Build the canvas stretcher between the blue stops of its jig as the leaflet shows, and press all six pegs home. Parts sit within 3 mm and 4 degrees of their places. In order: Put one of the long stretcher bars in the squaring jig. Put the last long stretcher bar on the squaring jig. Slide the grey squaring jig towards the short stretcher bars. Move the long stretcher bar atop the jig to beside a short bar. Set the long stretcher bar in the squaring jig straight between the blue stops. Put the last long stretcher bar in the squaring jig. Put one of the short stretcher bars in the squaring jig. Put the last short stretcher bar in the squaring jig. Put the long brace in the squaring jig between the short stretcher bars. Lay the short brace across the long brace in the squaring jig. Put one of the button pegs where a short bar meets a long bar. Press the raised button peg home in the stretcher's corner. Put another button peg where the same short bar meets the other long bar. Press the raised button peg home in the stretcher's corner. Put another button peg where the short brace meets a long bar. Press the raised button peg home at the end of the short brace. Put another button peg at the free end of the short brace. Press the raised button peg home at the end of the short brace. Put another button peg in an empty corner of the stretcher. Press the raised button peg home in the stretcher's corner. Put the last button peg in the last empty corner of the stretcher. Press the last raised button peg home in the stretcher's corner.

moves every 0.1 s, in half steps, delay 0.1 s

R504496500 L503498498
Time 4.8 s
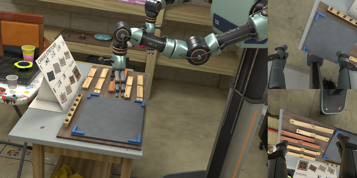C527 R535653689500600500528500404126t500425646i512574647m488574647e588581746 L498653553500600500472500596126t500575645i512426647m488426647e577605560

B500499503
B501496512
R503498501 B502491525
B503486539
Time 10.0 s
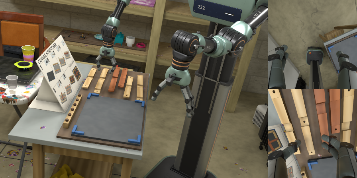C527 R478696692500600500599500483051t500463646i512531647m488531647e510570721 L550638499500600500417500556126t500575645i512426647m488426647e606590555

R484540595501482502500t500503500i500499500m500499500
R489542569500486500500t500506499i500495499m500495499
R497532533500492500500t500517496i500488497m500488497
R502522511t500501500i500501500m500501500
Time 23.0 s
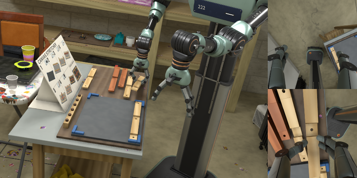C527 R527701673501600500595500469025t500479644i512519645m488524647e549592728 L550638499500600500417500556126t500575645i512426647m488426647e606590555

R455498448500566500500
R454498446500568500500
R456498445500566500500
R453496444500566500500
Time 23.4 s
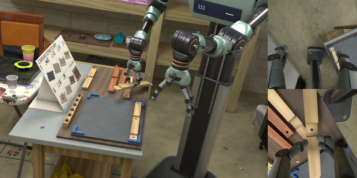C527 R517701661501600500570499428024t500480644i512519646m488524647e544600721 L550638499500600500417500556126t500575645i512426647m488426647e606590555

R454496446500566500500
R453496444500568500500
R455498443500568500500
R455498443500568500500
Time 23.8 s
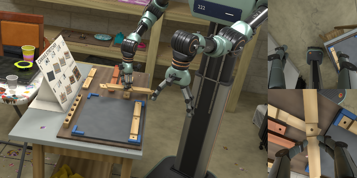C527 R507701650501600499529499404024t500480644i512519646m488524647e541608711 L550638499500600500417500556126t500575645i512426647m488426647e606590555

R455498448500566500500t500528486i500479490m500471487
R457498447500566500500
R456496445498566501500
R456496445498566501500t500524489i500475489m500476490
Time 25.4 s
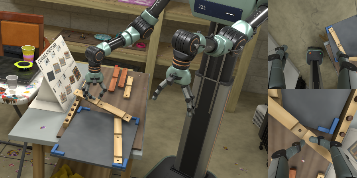C527 R470702607505600499401505490029t500473644i512500639m488539651e522617658 L551637499500600500417500556126t500575645i512426647m488426647e606590555

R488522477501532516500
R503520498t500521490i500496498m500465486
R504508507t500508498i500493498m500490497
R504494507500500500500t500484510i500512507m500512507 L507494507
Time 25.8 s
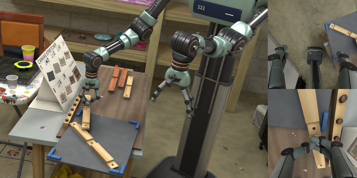C527 R468707602499600499400499505000t500501636i512503640m488504640e523618655 L550638498500600500417500555126t500575645i512426647m488426647e606591555

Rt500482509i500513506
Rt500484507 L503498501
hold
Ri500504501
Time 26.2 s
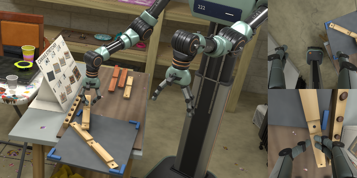C527 R468706604500600498400500505013t500484645i512514646m488515647e522618655 L550638499500600500417500556126t500575645i512426647m488426647e606590555

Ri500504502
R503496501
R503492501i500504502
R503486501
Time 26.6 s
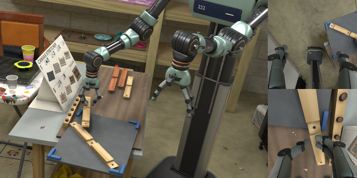C527 R468706603500600498400500505015t500483645i512516647m488516647e522618655 L550638499500600500417500556126t500575645i512426647m488426647e606590555

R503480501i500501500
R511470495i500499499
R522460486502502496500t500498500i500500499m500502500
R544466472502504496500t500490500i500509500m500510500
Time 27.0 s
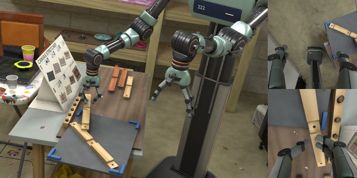C527 R469701602500600499400500505016t500483645i512517647m488516647e523618657 L550638498500600500417500556126t500575645i512426647m488426647e606590555

R566480454502506499500t500482500i500518500m500518500
R581492444502508499500t500476500i500524500m500524500
R583494441502508499500t500477500i500524500m500524500
R582496443500508500500
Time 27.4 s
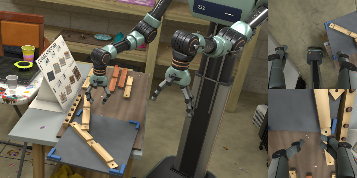C527 R482698593502600500400502510056t500463646i512536647m488535647e532622652 L550638499500600500417500556126t500575645i512426647m488426647e606590555

R584500445500508500500
R573520454500508500500
R559546463500506500500
R535558480
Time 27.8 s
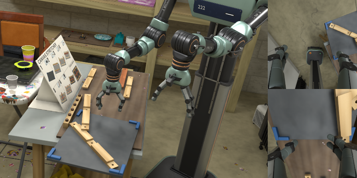C527 R497701582502600500401501515079t500452646i512548647m488547647e542624644 L550638498500600500417500556126t500575645i512426647m488426647e606590555

R515552493
R503534498
hold
hold
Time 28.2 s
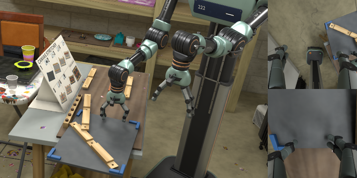C527 R500710580502600500401502516079t500452646i512548647m488548647e542623641 L550638498500600500417500556126t500575645i512426647m488426647e606590555

hold
hold
hold
hold
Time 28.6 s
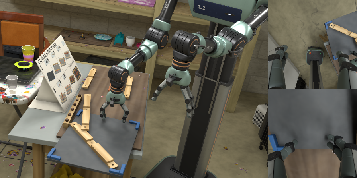C527 R500710580502600500401501516079t500452646i512548647m488548647e542623641 L550638498500600500417500556126t500575645i512426647m488426647e606591555

R502498499
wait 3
R501498502
R501504502499500503500
R503508501500500507500
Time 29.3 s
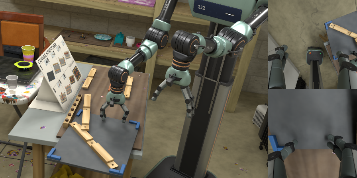C527 R500710580501600500401501516079t500452646i512548647m488548647e542623641 L550638498500600500417500556126t500575645i512426647m488426647e606590555

R504510502
R504510502
R501510502
R501508502
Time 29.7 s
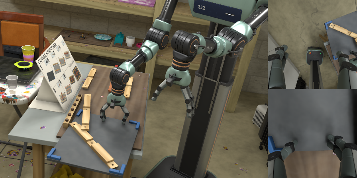C527 R500713580498600500401498516079t500451646i512548647m488548647e543623640 L550638498500600500417500556126t500575645i512426647m488426647e606590555

R501498502
hold
R502498499
hold
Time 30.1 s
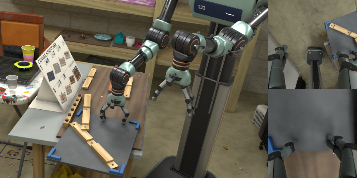C527 R500713580498600500401498516079t500451645i512548647m488548647e543623640 L550638498500600500417500556126t500575645i512426647m488426647e606590555

R503498501
hold
hold
R501504502
R501508502
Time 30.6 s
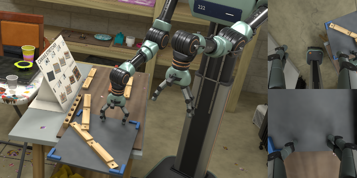C527 R500713580498600500401498516080t500451645i512548647m488548647e543623640 L550638499500600500417500556126t500575645i512426647m488426647e606590555

R503512501
hold
R505512504
R508512509
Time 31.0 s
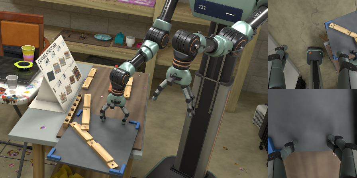C527 R500713580498600500401498516080t500451645i512548647m488548647e543622640 L551638499500600500417500556126t500575645i512426647m488426647e606590555

R513514518
R517514527i500499500
R521514537t500499501m500499500
R524514542t500498501
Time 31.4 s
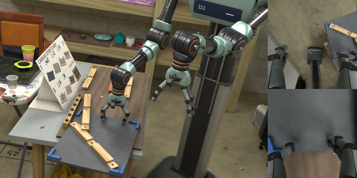C527 R502713581498600499401499516079t500453645i512549647m488550647e545624643 L551638498500600500417500555126t500575645i512426647m488426647e606590555

R522516543t500497501
R517516539m500498500
Rt500496501m500498500
Rt500496500m500498500
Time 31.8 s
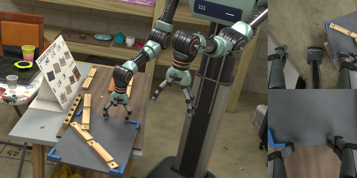C527 R504713586499600498401499516079t500452646i512548647m488549646e547625648 L551638499500600500417500556126t500575645i512426647m488426647e606590555

Ri500499499m500498500
R509516518m500498500
R511514517
R511504517i500501500
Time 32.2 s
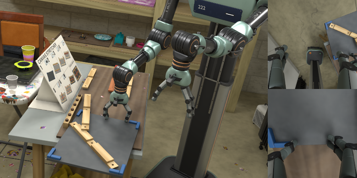C527 R504713586499600498401499516079t500451645i512547646m488548646e547625648 L551638498500600500417500556126t500575645i512426647m488426647e606590555

R511492517i500501501m500498501
R506474510
R504460500499496503500t500496500i500505501m500504501
R512470490498480501500t500489500i500513500m500514500
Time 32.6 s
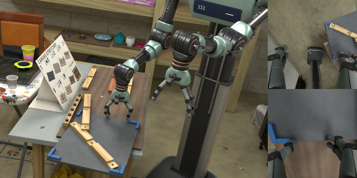C527 R505709588498600500401498515083t500448646i512549647m488548647e549626651 L550638499500600500417500556126t500575645i512426647m488426647e606591555

R520484480497462499500t500481500i500519500m500522500
R526492474496446498500t500483500i500517500m500518500
R528494473496440498500i500513500m500514500
R530496472497436495500t500495500i500508499m500507499
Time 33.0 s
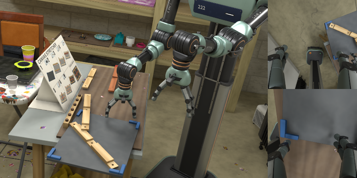C527 R510707583500600497402500481124t500429646i512570647m488570647e552626649 L550638498500600500417500556126t500575645i512426647m488426647e606590555

R529498470497436495500t500496500
R529500470497436495500i500502500
R530500472497436495500
R530498472497438495500
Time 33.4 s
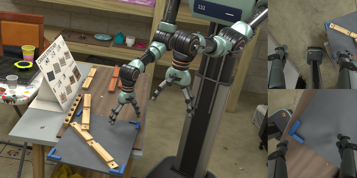C527 R515707576505600496421502439126t500425646i512575646m488574646e553625643 L550638498500600500417500556126t500575645i512426647m488426647e606590555

R530500472498436494500
R530498469498436494500
R530498472498438494500
R530500472500438493500
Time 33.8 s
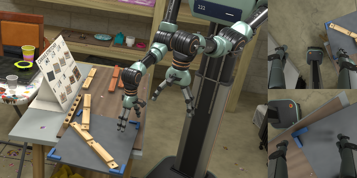C527 R521707570511599499456504410126t500425646i512574647m488574646e553623636 L550638498500600500417500556126t500575645i512426647m488426647e606590555

R530500472500438493500
R529502470501436494500
R530508472501440494500
R522514479502454496500
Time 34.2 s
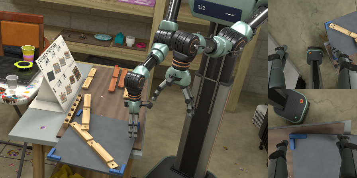C527 R527708564515599506499506400126t500425646i512574647m488574646e552618626 L550638498500600500417500556126t500575645i512426647m488426647e606591555

R518516487501466497500
R508510495499482498500
hold
hold
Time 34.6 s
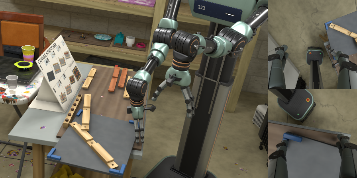C527 R529711562515598509515506401126t500425646i512574647m488574646e550615621 L550638498500600500417500556126t500575645i512426647m488426647e606591555

hold
hold
hold
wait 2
R501498502
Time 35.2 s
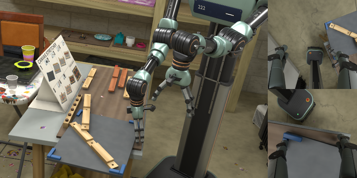C527 R529711562515599508514506401126t500425646i512574647m488574646e550616621 L550638498500600500417500556126t500575645i512426647m488426647e606591555

R498496494500500496500
R494496487498502494500
R494502490
R500510496499500498500
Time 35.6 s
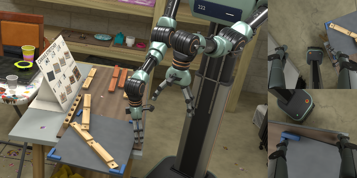C527 R528711560518598508514505401126t500425646i512574647m488574646e546613618 L550638498500600500417500556126t500575645i512426647m488426647e606591555

R503512501
R503508505
R506504510
R510498512
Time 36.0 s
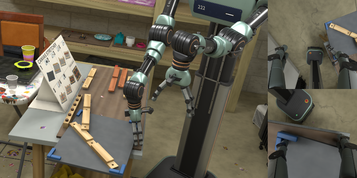C527 R528714560518598507514505401126t500425646i512574647m488574646e545611616 L550638498500600500417500556126t500575645i512426647m488426647e606591555

R513498518501500497500
R514498526t500498499
R516500537500502496500t500496498
R523502547501502494500t500493497
